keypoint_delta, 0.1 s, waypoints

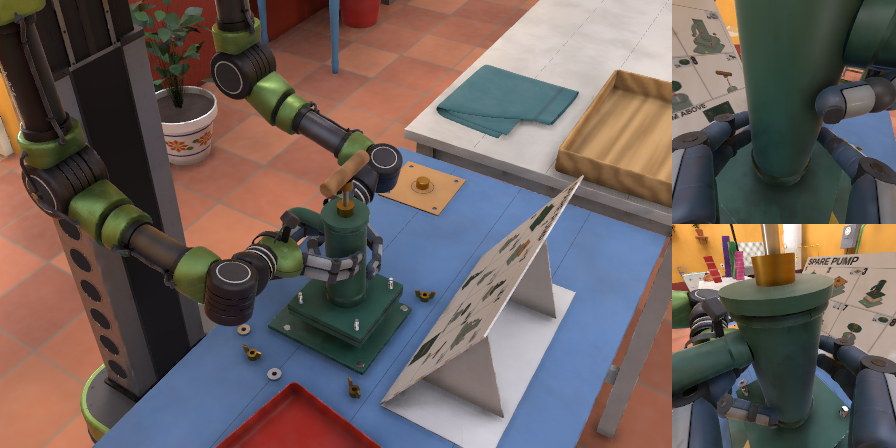R -2 786 873, 86 26 44, 45 -1 -89, 68, tips 0 -43 145, 12 42 146, -12 42 147. L 5 847 884, 0 26 -97, -100 0 0, 68, tips 0 43 145, 12 -42 147, -12 -41 146. Base. Camera 1737, -1 64 76, 100 1 0

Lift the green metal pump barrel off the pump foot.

R500500500507500485492501513t500504500i500498500m500499500 L501500500515500500483500500t500495500i500502500m500504500 B500500500
